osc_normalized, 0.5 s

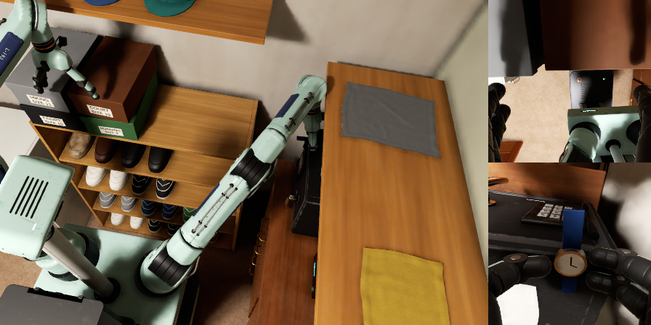R 625 -644 303, 1 -25 -97, 100 7 -1, 40, tips 0 -32 158, 15 30 160, -15 30 160. L 490 224 513, 0 0 -100, 0 -100 0, 152, tips 0 92 177, 15 -91 178, -15 -91 178. Camera -247 -434 1398, 54 3 -84, 16 -98 7

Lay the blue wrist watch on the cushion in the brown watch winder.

[0.000, 0.000, 0.000, 0.000, 0.000, 0.000, 0.61, 0.000, 0.034, -0.014, 0.000, -0.031, -0.008, 0.000, -0.031, -0.008, 0.000, 0.000, 0.000, 0.000, 0.000, 0.000, -1.00, 0.000, 0.000, 0.000, 0.000, 0.000, 0.000, 0.000, 0.000, 0.000]
